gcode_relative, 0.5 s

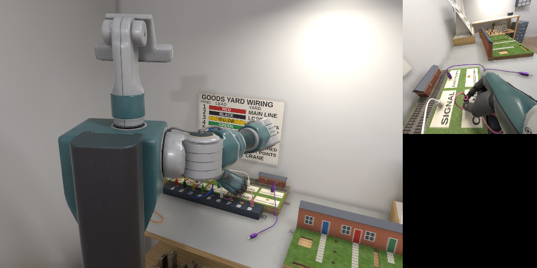R 581 -324 62, 56 -42 -72, -63 -78 -3, 1, tips 15 34 125, 16 57 126, 6 45 64, -10 43 57, -22 41 51. Camera -616 -199 675, 95 4 -30, 5 -100 2

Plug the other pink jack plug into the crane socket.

G91 G1 X1.5 Y0.2 Z-0.7 A0.0 B0.0 C0.0 S0.0
